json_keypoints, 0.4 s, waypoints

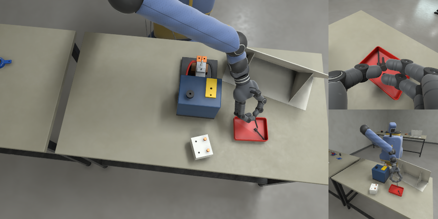R 800 283 101, 64 36 -68, 49 -87 0, 2, tips 0 -14 159, 15 14 161, -15 7 159. Base. Camera 1124 -106 1192, -32 0 -95, 3 100 -1
{"arm": {"points": [722.9, 239.9, 182.9, 794.5, 292.3, 101.3, 805.2, 273.2, 101.4], "thumb": [0.0, -14.1, 158.9], "index": [15.2, 13.6, 160.7], "middle": [-15.2, 6.8, 159.0]}, "base": [0.0, 0.0, 0.000]}

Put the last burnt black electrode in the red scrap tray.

{"arm": {"points": [742.2, 251.6, 160.6, 814.3, 303.2, 79.0, 824.0, 285.8, 79.1], "thumb": [0.0, -11.1, 157.5], "index": [15.2, 7.2, 157.8], "middle": [-15.2, 6.8, 158.6]}, "base": [0.0, 0.2, 0.000]}
